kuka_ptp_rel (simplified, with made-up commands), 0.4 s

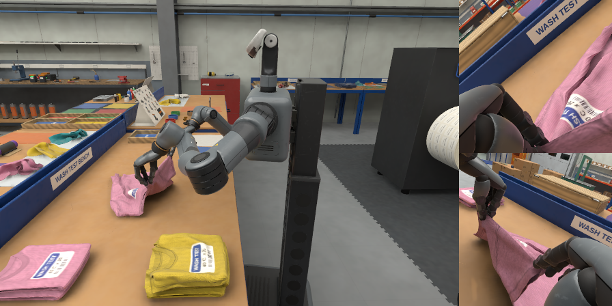R joints 3 21 -20 142 38 -87 20, 426 -53 149, -10 36 -93, 85 52 11, 96, tips 17 -13 122, 29 105 124, 6 107 125, -18 106 121. L joints 30 75 -47 140 33 -81 82, 488 199 128, 0 0 -100, -98 -18 0, 0, tips 16 -38 125, 24 -52 125, 6 -52 126, -13 -47 121. Torso joints 650. Base. Camera 29 1125 606, 14 -93 -35, -99 -15 1

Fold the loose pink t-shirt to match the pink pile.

R: PTP_REL {A1 -4.36, A2 -4.07, A3 7.04, A4 -1.82, A5 10.40, A6 3.57, A7 -4.68}
